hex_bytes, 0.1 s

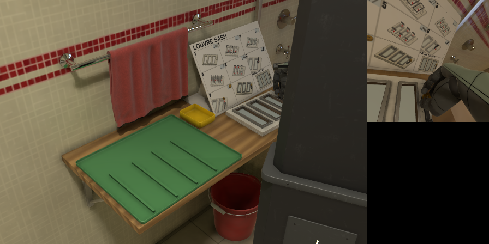R 406 785 1425, 0 100 0, -9 0 100, 13, tips 21 35 148, 31 63 149, 5 70 150, -14 52 67. Base. Camera 832, 0 55 84, 100 0 0

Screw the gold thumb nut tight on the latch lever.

800800800800800800FF57CE70E85A81E86682F8008A7866800800800800800800
